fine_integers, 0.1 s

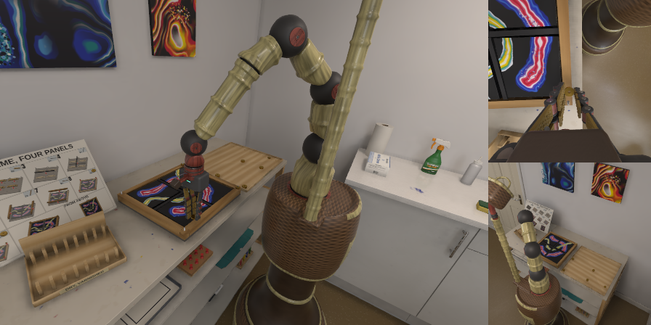R 342 369 956, 0 -1 -100, -100 1 0, 19. Base. Camera -106 883 1515, 41 -79 -45, -86 -51 10
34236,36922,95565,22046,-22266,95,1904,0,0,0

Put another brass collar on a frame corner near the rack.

34284,40197,95558,22097,-22314,-49,1032,-1,-6,0
